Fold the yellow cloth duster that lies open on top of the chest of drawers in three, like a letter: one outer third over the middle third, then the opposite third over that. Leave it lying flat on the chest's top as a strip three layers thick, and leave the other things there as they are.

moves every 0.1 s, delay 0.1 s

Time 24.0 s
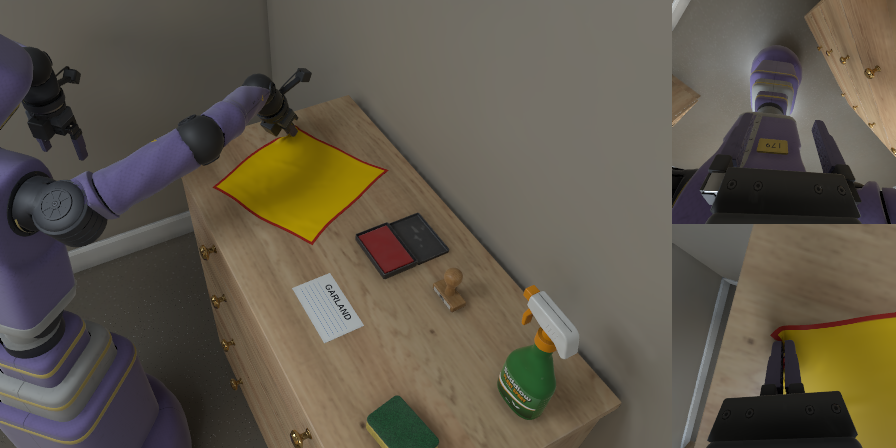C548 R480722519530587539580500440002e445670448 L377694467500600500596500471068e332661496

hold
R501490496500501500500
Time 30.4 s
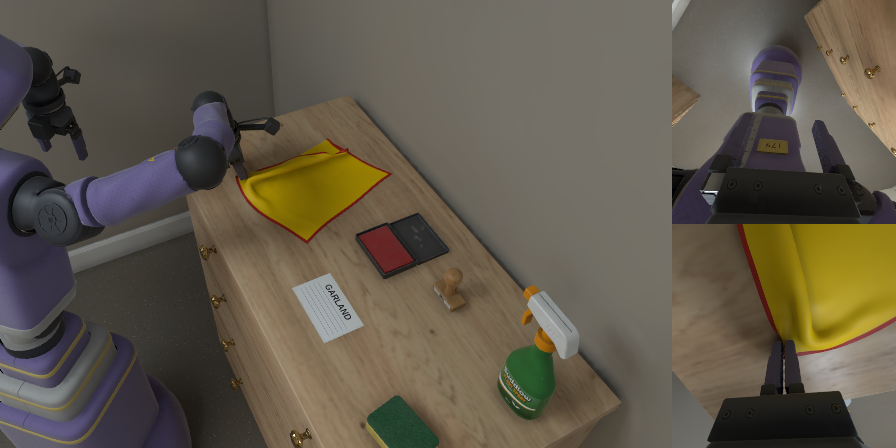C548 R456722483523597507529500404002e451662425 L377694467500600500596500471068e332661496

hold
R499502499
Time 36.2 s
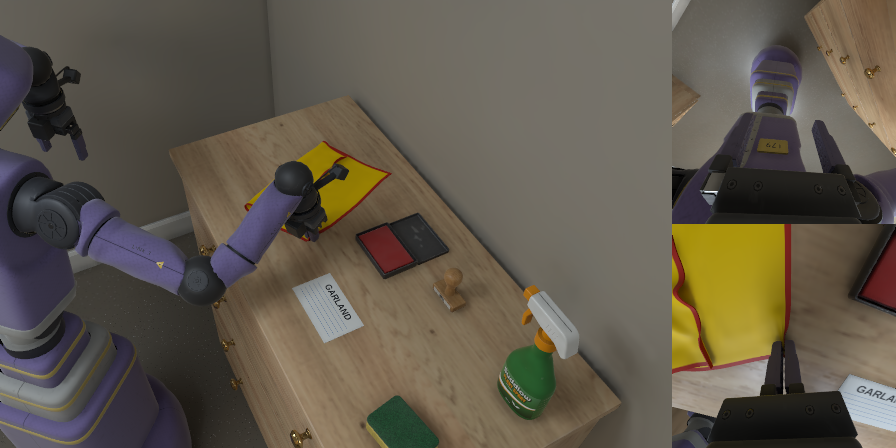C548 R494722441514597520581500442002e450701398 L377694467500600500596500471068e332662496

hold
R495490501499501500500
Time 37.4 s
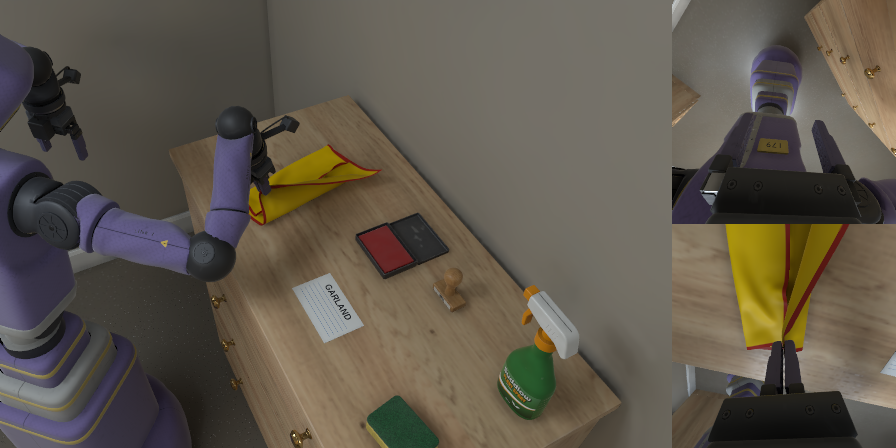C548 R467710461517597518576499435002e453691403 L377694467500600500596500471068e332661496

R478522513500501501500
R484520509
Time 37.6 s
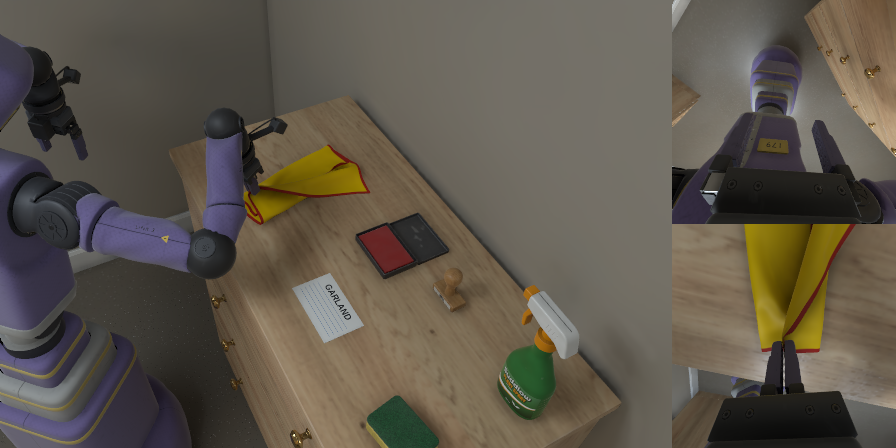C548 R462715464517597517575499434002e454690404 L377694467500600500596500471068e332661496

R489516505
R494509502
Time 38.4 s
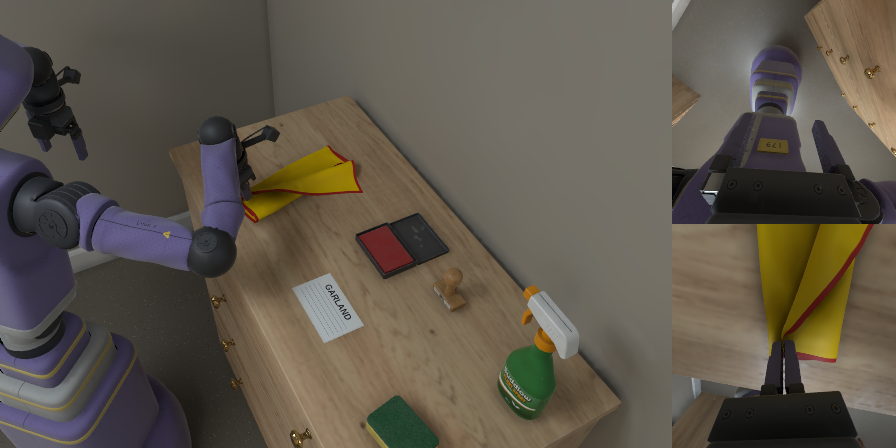C548 R460720466516597517575499433002e454690404 L377694467500600500596500471068e332661496

R497499500
R496499501501500500500
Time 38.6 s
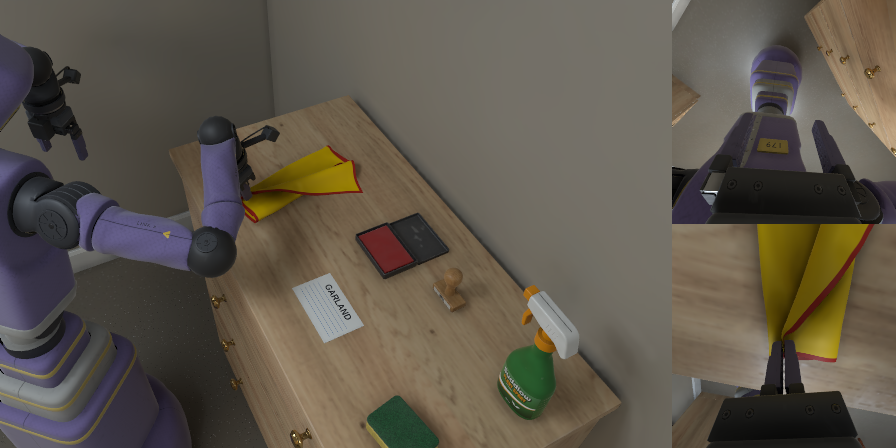C548 R459720466516597517575500433005e454690404 L377694467500600500596500471068e332661496

R492501503
R488502506
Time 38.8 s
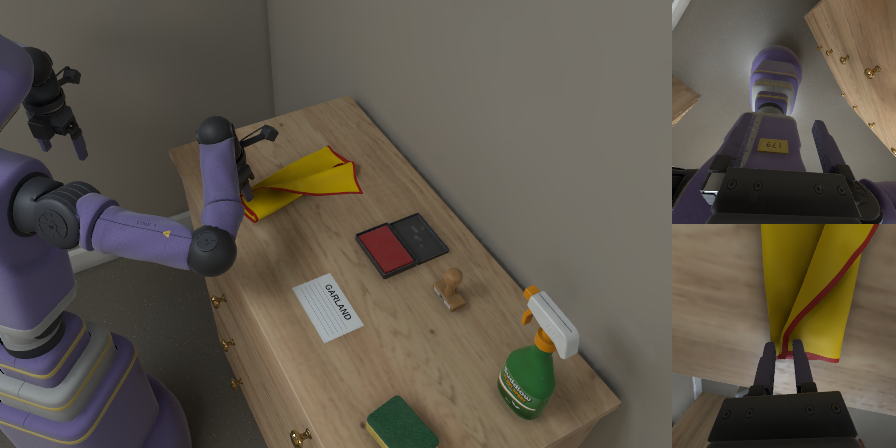C548 R458720467516597518575500433026e454689404 L377694467500600500596500471068e332661496

R487503508
R488503507
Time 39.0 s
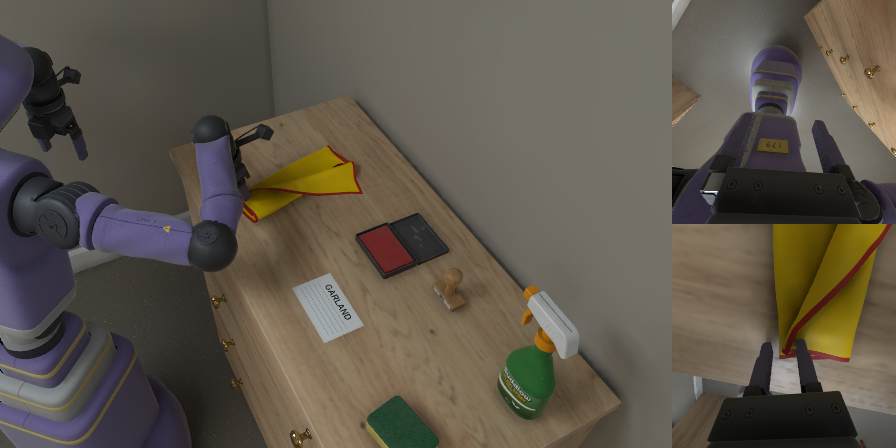C548 R456721469516597518575500433026e454686406 L377694467500600500596500471068e332661496

R491502504
R497498501
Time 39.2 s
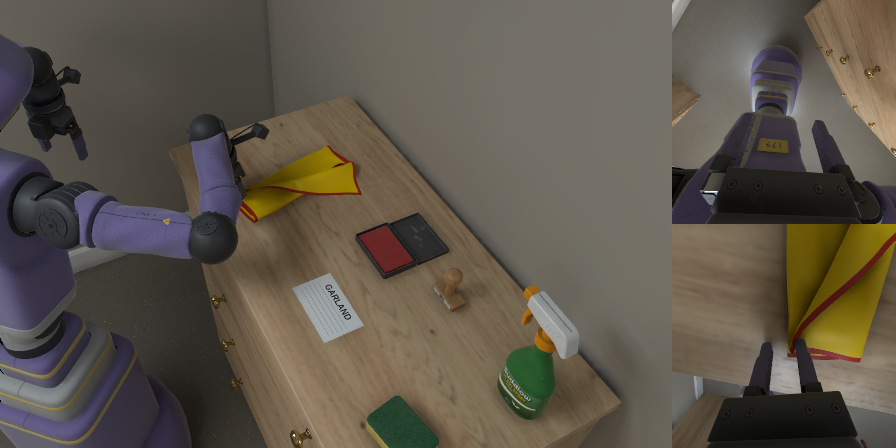C548 R454722470516597518575500433026e454684407 L377694467500600500596500471068e332661496

R504485500501501500500
R512472501502503499500
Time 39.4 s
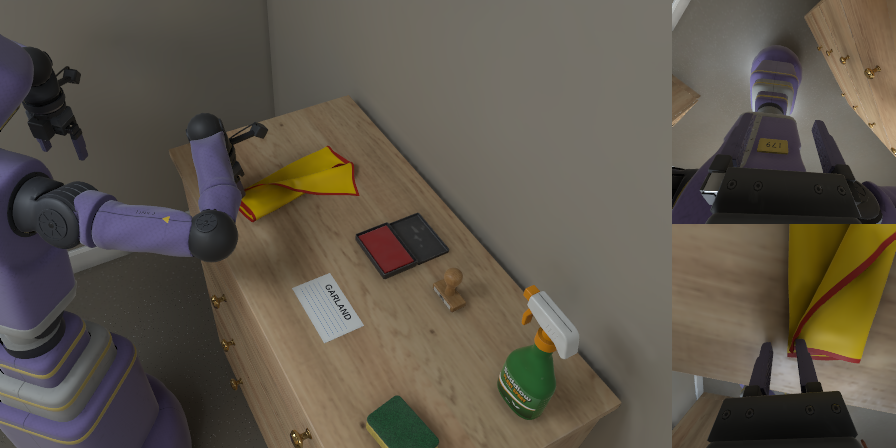C548 R455719470516597518574500433026e455683407 L377694467500600500596500471068e332661496

R527472502503507497500
R541477503504511495500
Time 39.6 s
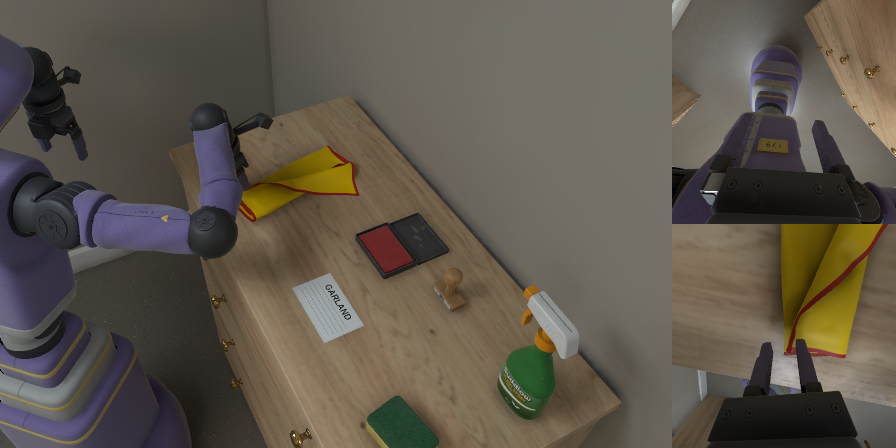C548 R460713471519596520571501429026e454681407 L377694467500600500596500471068e332661496

R549483503504513494500
R552488503504513494500
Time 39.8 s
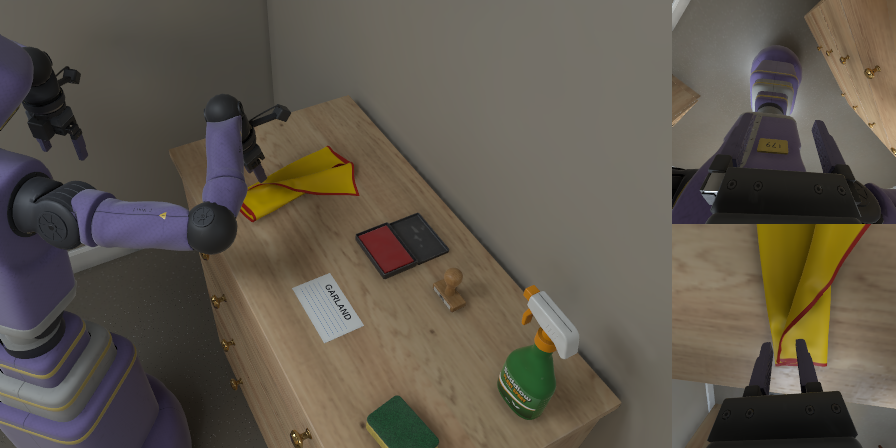C548 R471709472524595520564500423026e454679408 L377694467500600500596500471068e332661496

R553493504504513493500
R554496504504513492500e500486516
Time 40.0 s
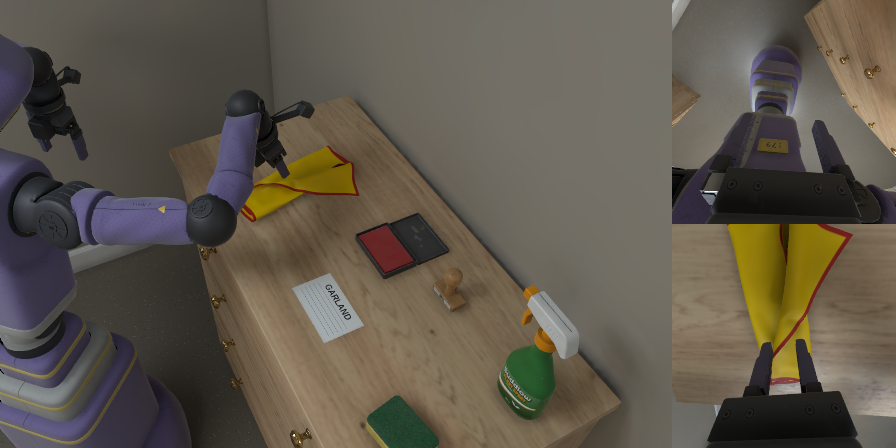C548 R483707473529593520556501417026e454675410 L377694467500600500596500471068e332661496

R554501503504514492500
R552505503504514492500
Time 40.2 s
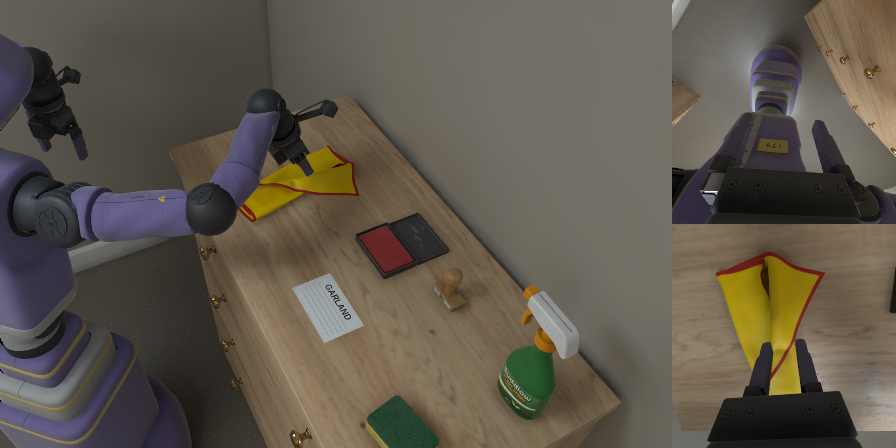C548 R495708474536591519547500412026e454673414 L377694467500600500596500471068e332661496

R546508503503512492500
R539511502503510492500
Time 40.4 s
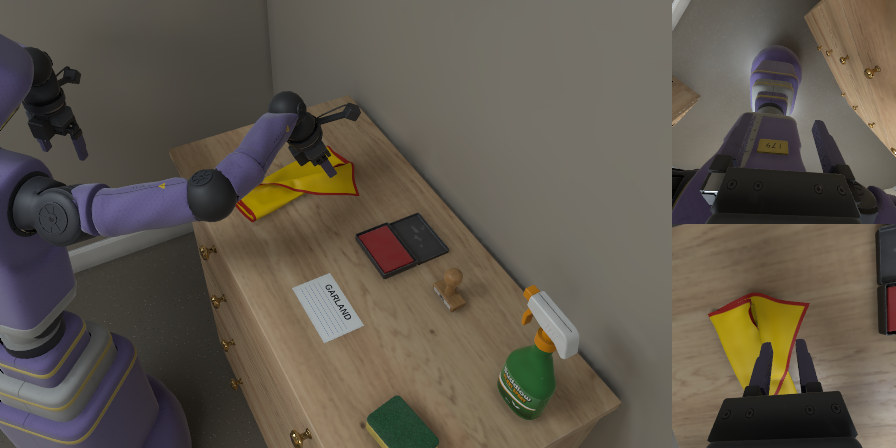C548 R508711476543588517537500407026e454671420 L377694467500600500596500471068e331661496

R531511502502508493500
R522509501501506495500
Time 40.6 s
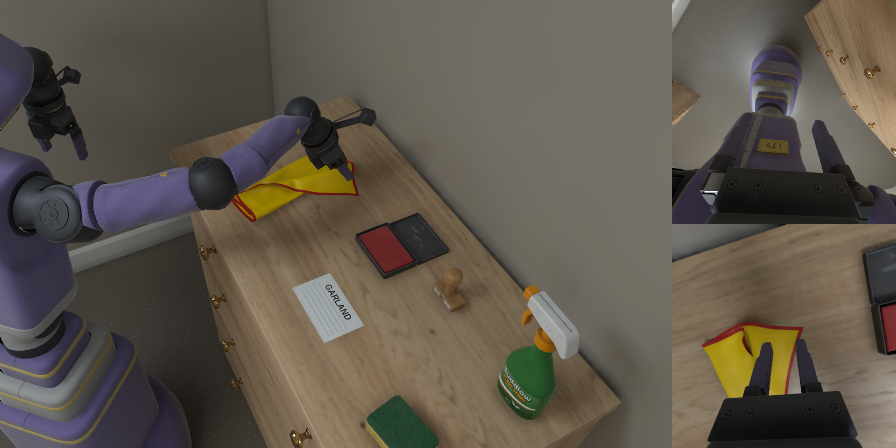C548 R514713476547587516533500405026e453671426 L377694467500600500596500471068e331661496

R510505500501503497500
hold
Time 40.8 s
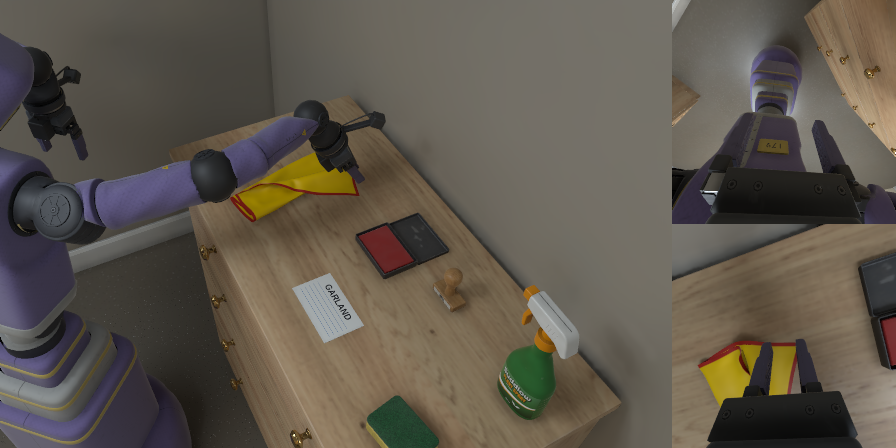C548 R517714477549586516530500405026e453672428 L377694467500600500596500471068e331661496

hold
R498499498
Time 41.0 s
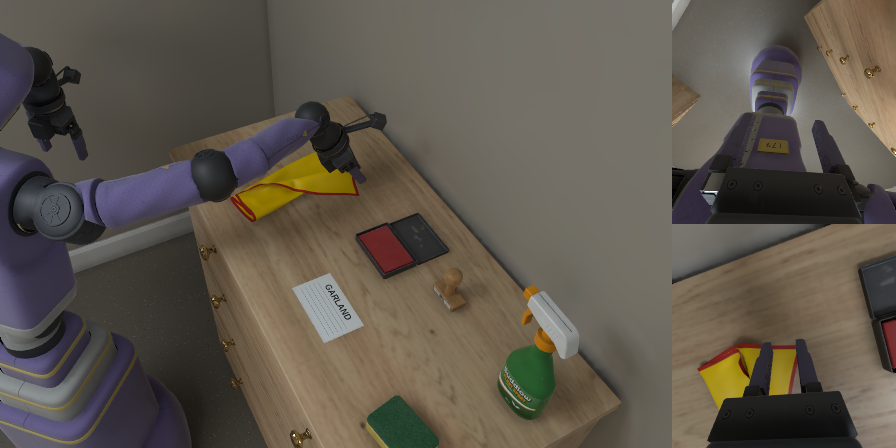C548 R517714476549586516530500405026e453672428 L377694467500600500596500471068e331661496

hold
hold
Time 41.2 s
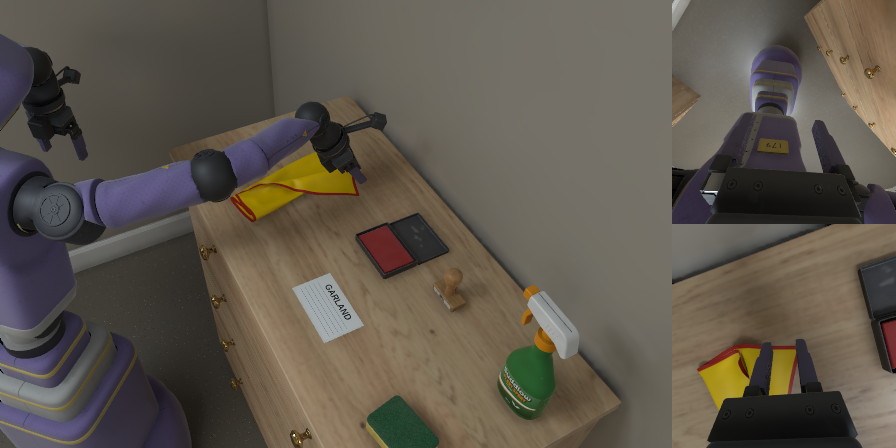C548 R517714476549586516530500405026e453672429 L377694467500600500596500471068e331661496

hold
hold
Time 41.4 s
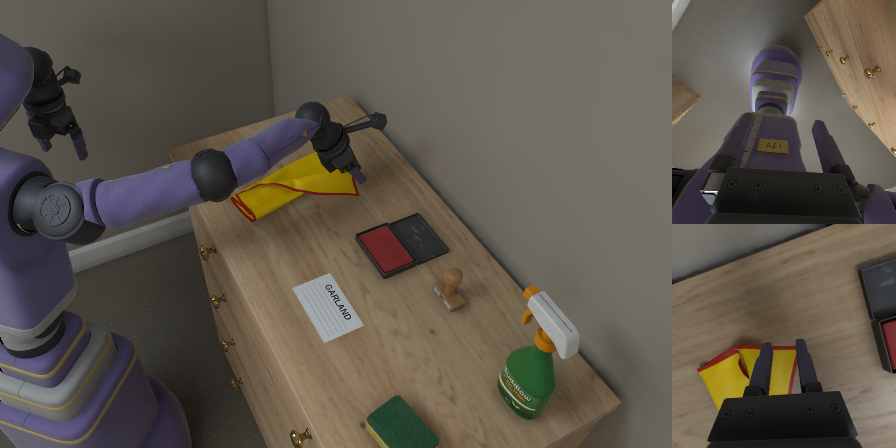C548 R517714477549585516530500405026e453672429 L377694467500600500596500471068e331661496

R497499497
R496499497
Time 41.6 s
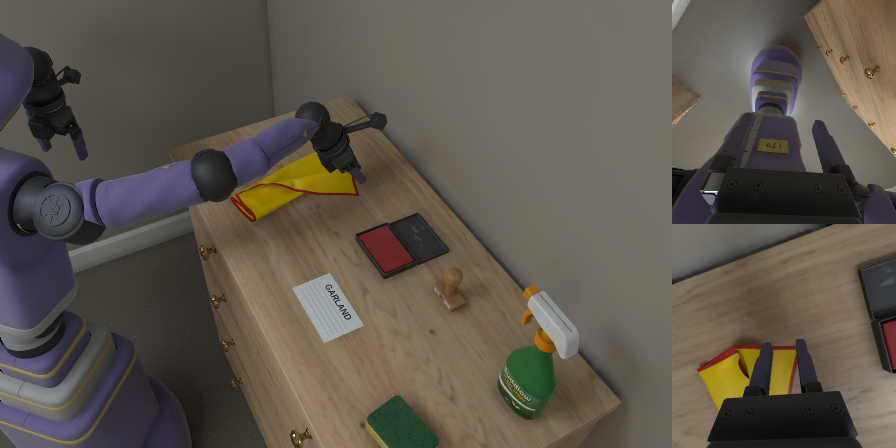C548 R517714476549585516530500405026e453672428 L377694467500600500596500471068e331661496

hold
hold
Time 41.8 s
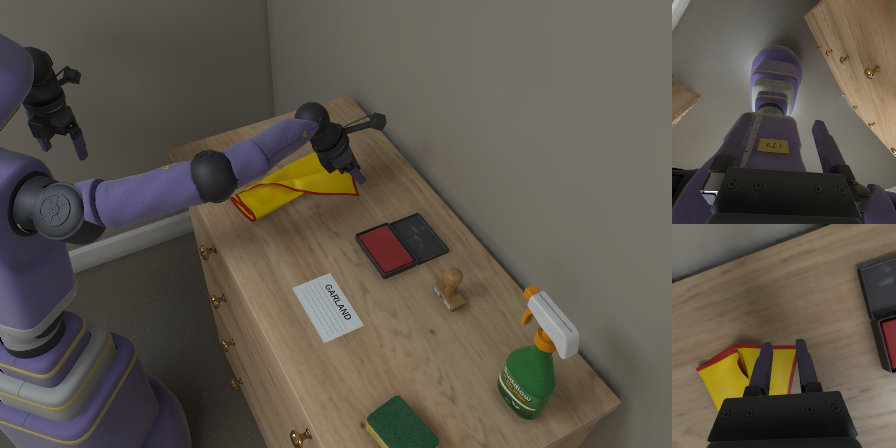C548 R517714476550585516530500405026e453672428 L377694467500600500596500471068e331661496

hold
R491504494500507502500
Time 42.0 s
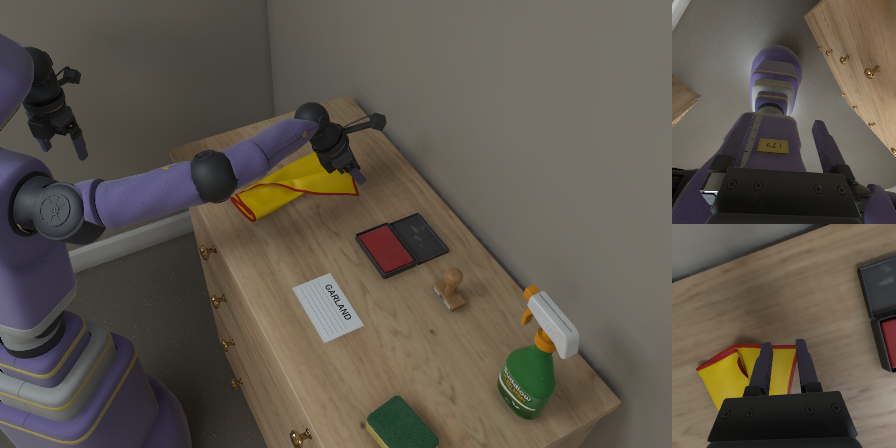C548 R517714476549585516530500405026e453672428 L377694467500600500596500471068e331661496

R486508490499514504500
R486510491499516505500
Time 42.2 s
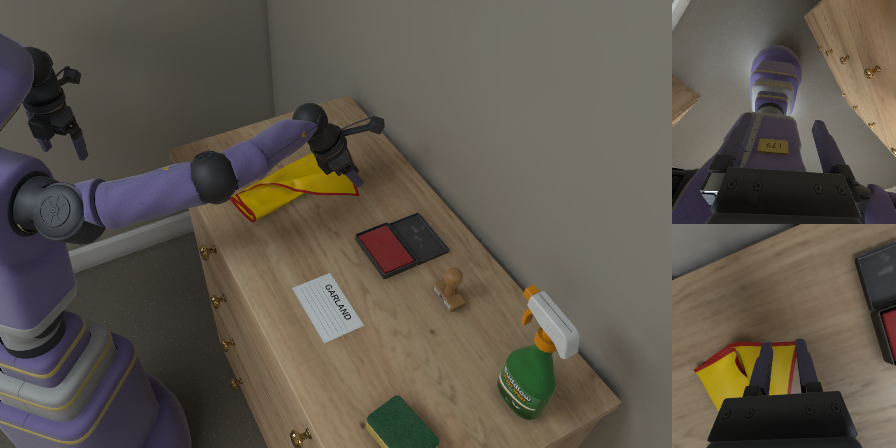C548 R514716474548587510520500402026e453671427 L377694467500600500596500471068e331661496

R488511493499515504500
R492511496500509503500
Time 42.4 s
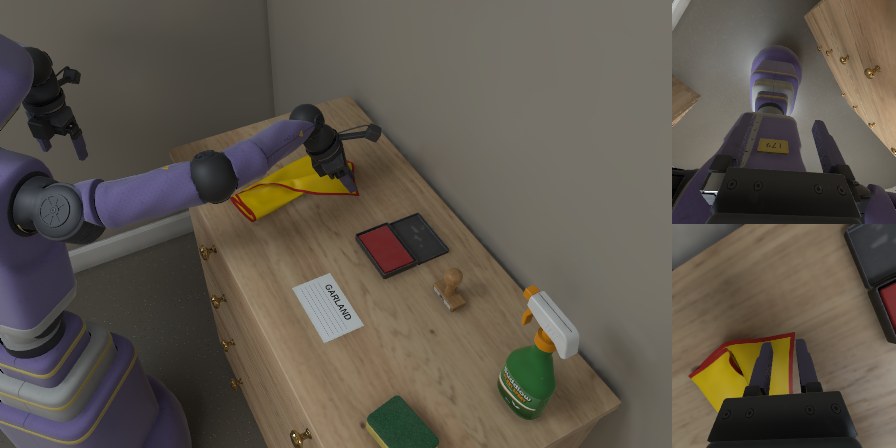C548 R512719473546589504508500400026e453672428 L377694467500600500596500471068e331661496

R496509497
R498505498500500500500
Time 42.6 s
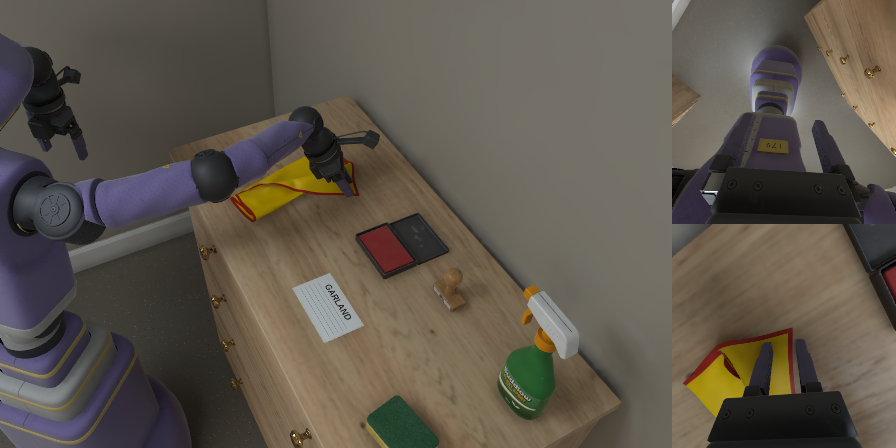C548 R512722473545589503506500400026e453672428 L377694467500600500596500471068e332661496

hold
hold
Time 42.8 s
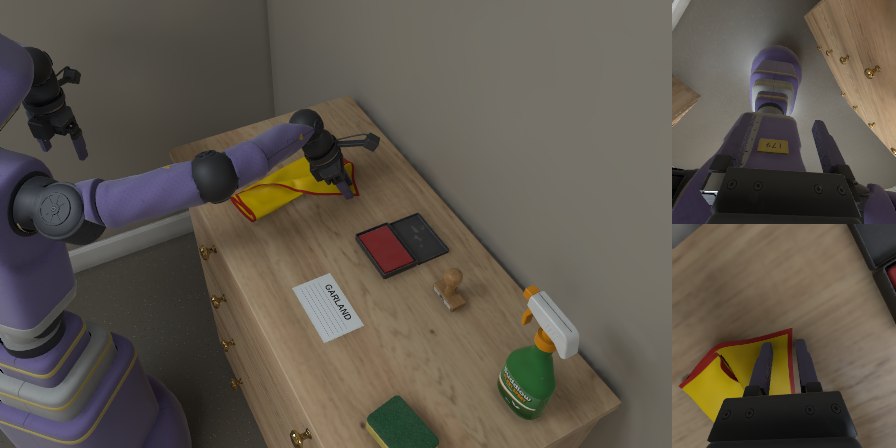C548 R512722473545589503506500400026e453672429 L377694467500600500596500471068e332661496

hold
R497499498500500500474
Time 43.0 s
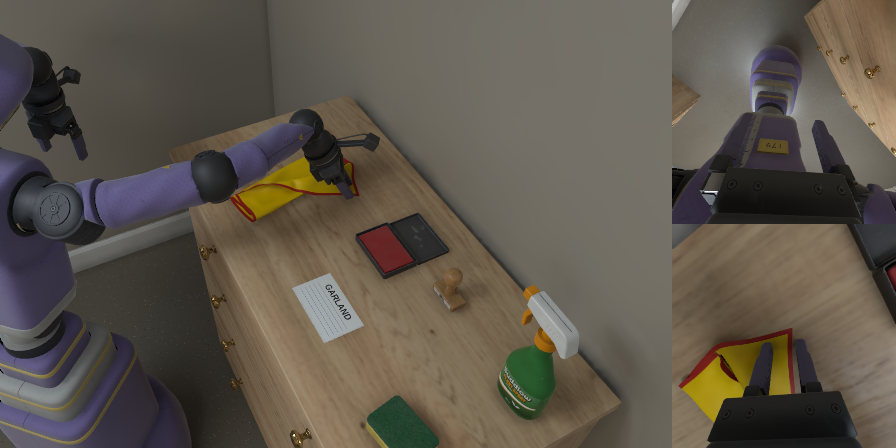C548 R512722473545589503506500400026e453672429 L377694467500600500596500471068e332661496

hold
hold
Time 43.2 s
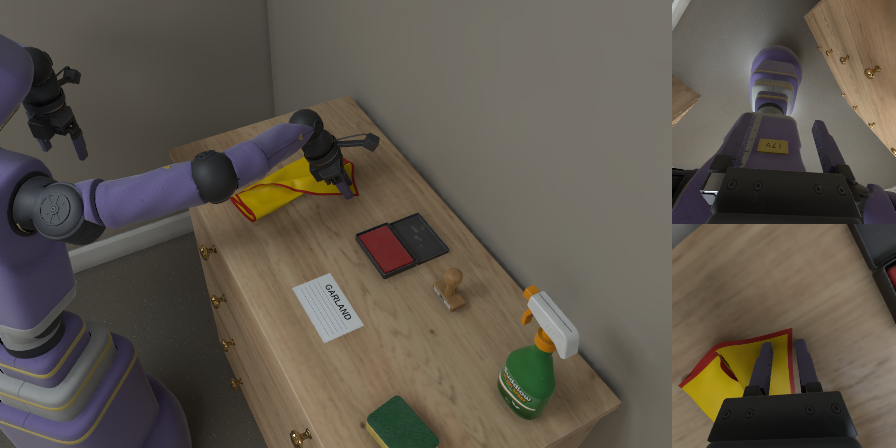C548 R512722473545589503506500400015e453672428 L377694467500600500596500471068e332661496

hold
R498500498
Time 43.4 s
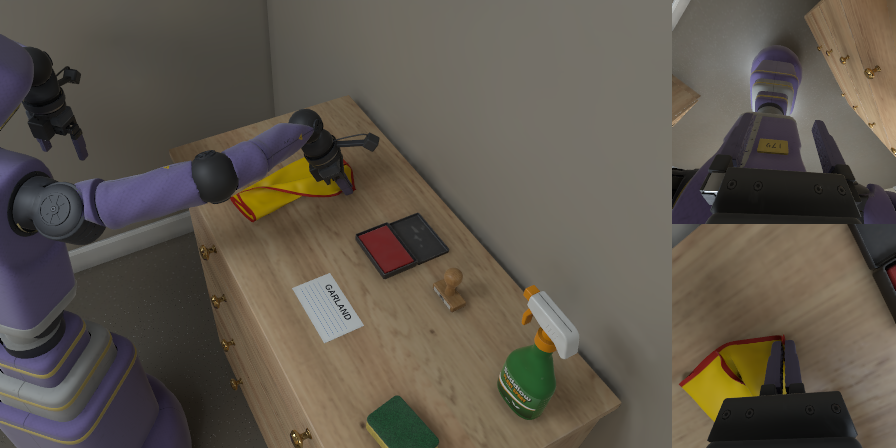C548 R512722473545589503506500400002e453672428 L377694467500600500596500471068e332661496

R498501499
hold
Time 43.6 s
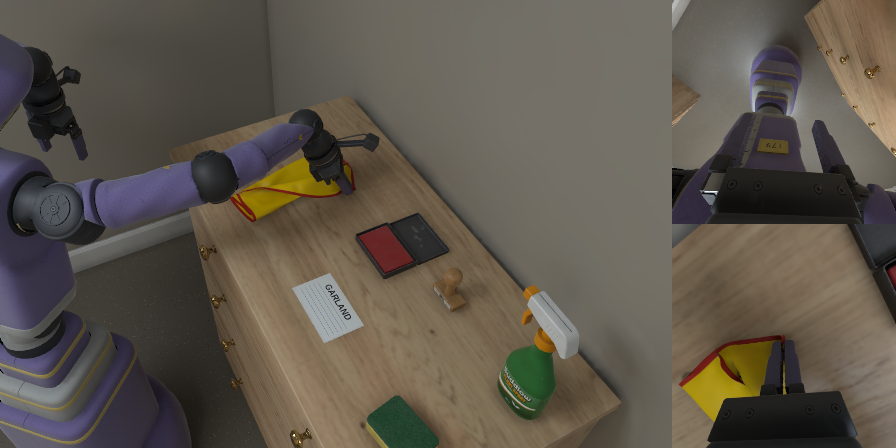C548 R512722473545589503506500400002e453672429 L377694467500600500596500471068e332661496

hold
hold
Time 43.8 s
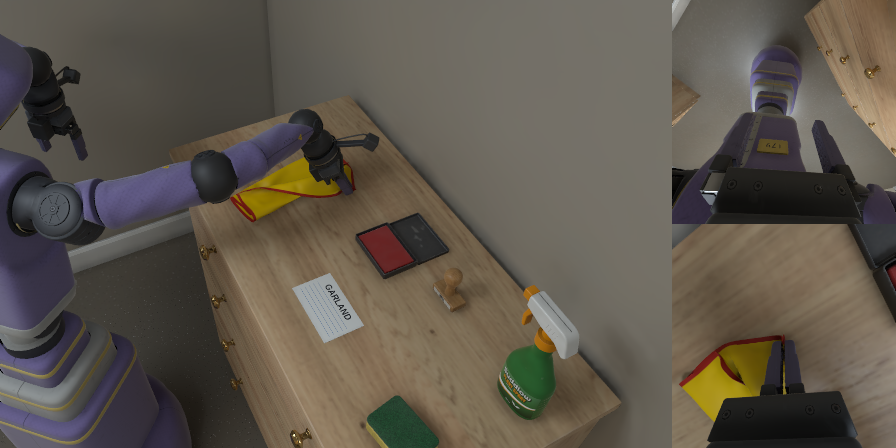C548 R512722473545589503506500400002e453672429 L377694467500600500596500471068e332661496

R498502498
hold
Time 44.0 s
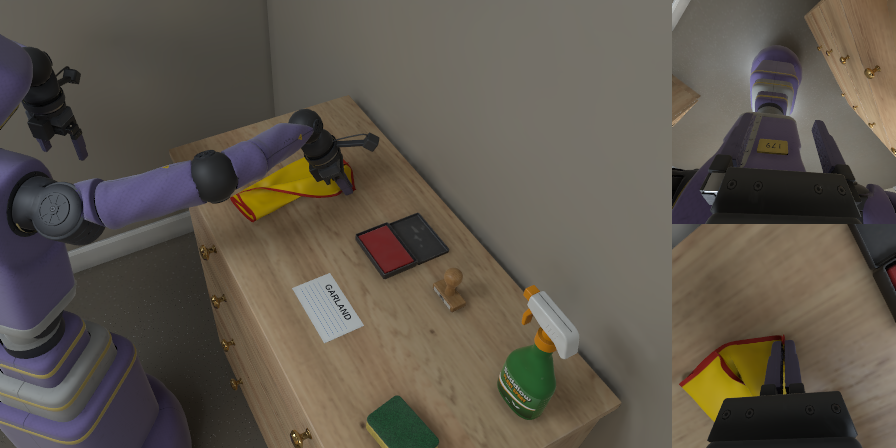C548 R512722473545589503506500400002e453672429 L377694467500600500596500471068e332661496

hold
R497489502499497500500
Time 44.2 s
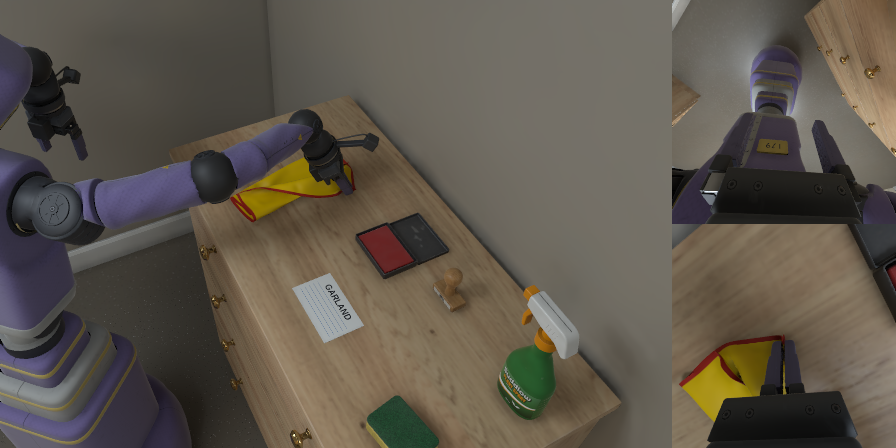C548 R512722473545589503506501400002e453672429 L377694467500600500596500471068e332661496

R495477506499493499500
R492471512500489499500
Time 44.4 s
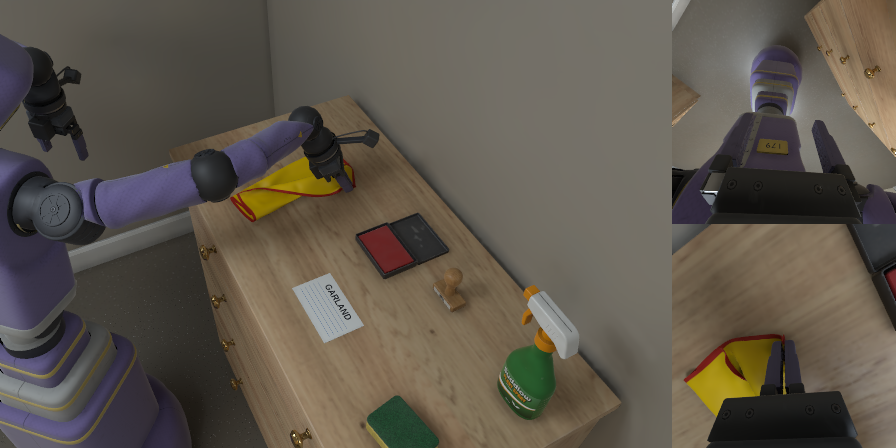C548 R511718475545589505511500401002e453671429 L377694467499600500596501471068e332661496

R489473517500486499500
R487479521500484498500
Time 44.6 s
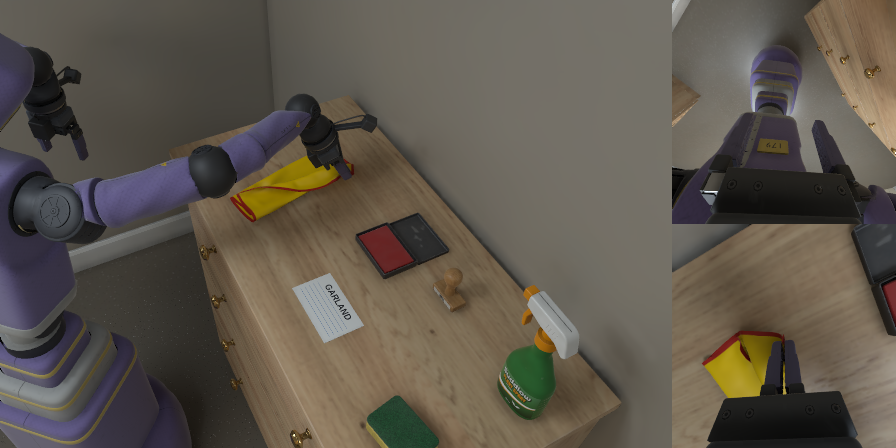C548 R509712478545589509521499402002e452669429 L377694467500600500596500471068e331661496

R487485524501483498500
R487492525501483498500
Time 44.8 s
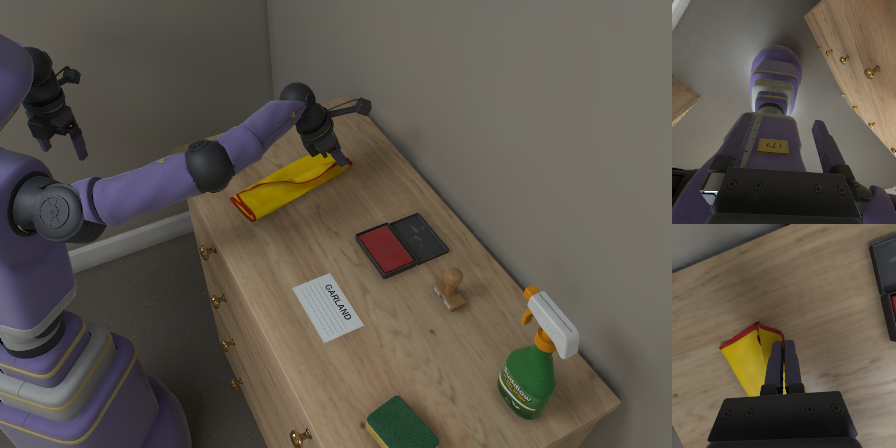C548 R507708484545588516534499406002e452667431 L377694467500600500596500471068e331661496

R486499525501483499500
R487504524501483499500
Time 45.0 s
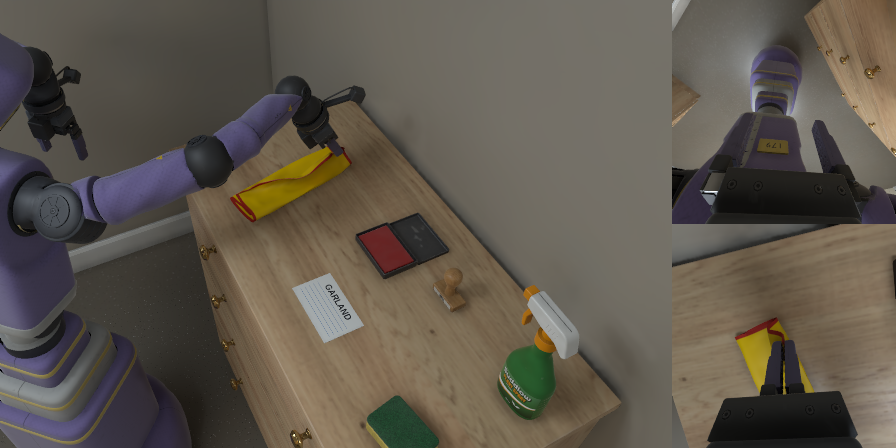C548 R504708490544587522546499411002e451667433 L377694467500600500596500471068e332661496

R488509522501483499500
R488515519502484499500
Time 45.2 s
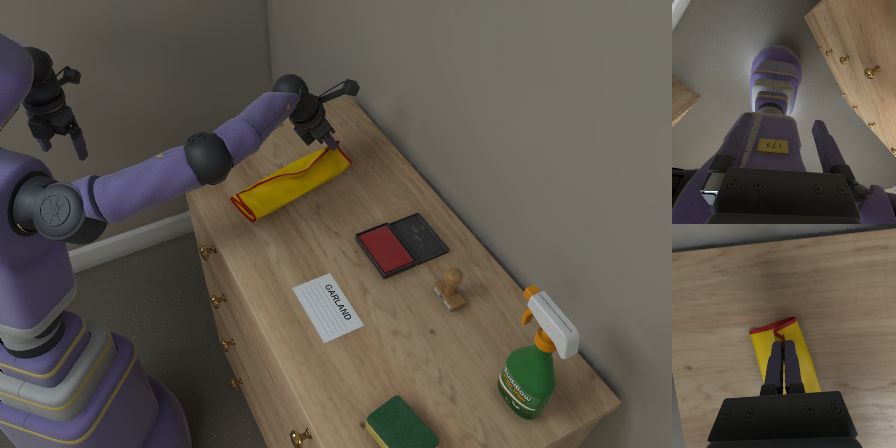C548 R502710495541587527557499418002e451668435 L377694467500600500596500471068e332661496

R489519517502486499500
R492518513501489499500
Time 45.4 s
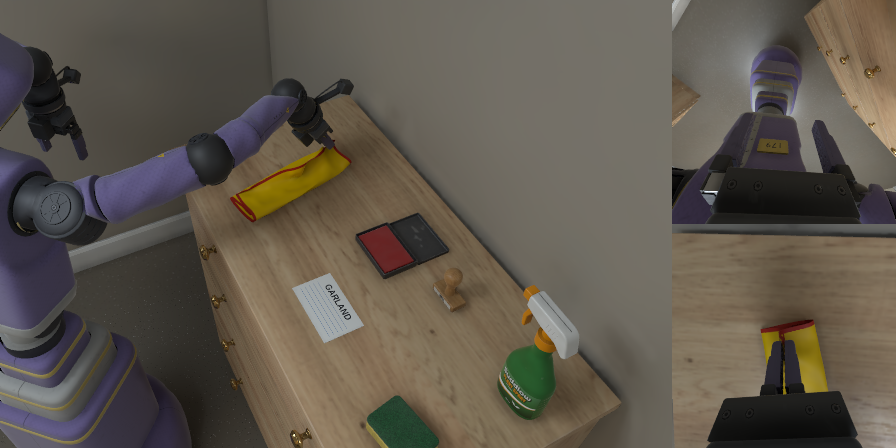C548 R500715500538586533565500424002e451670436 L377694467500600500596500471068e332661496

R494515507501492499500
R495509502
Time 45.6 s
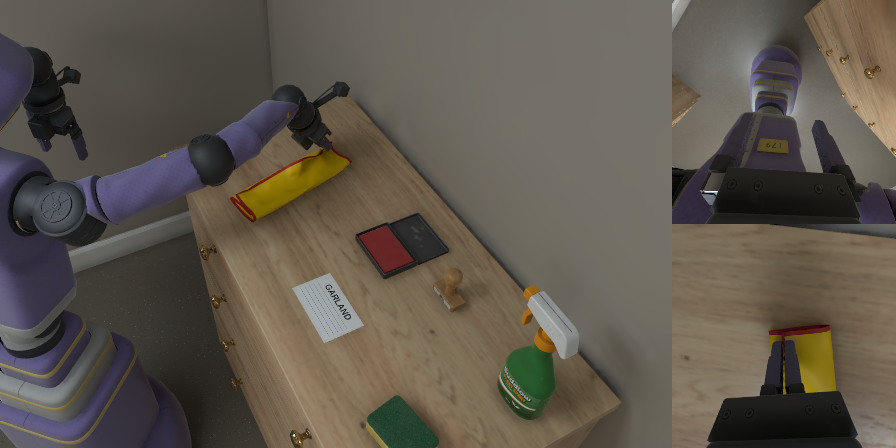C548 R499719502537586536571500429002e451672437 L377694467500600500596500471068e332661496

R497502499500499500500
hold
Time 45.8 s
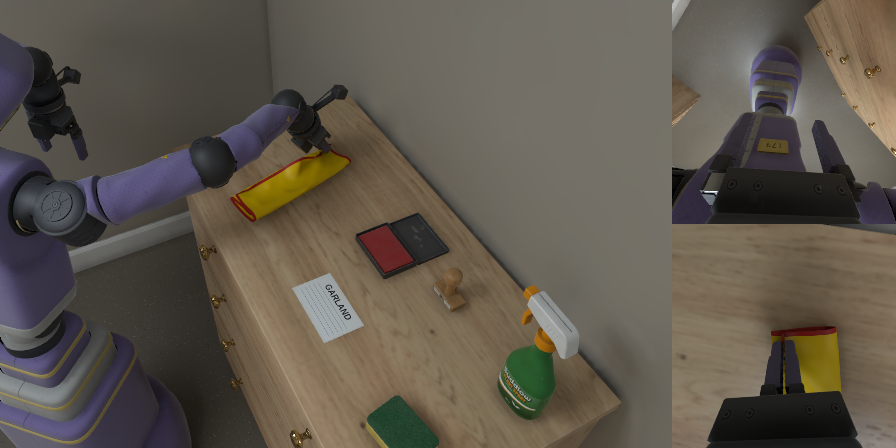C548 R499719502536586536571500429002e451672437 L377694467500600500596500471068e332661496

hold
hold
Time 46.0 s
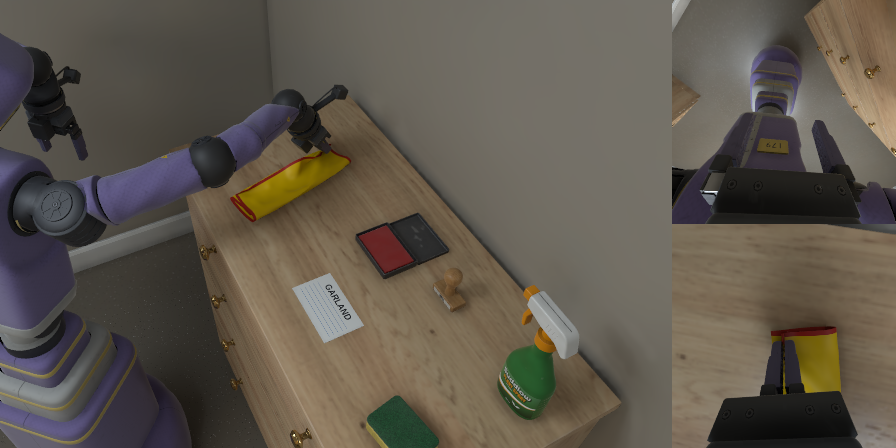C548 R499719502536586536571500429002e451672437 L377694467500600500596500471068e332661496

R497499499500500500524
R495499501
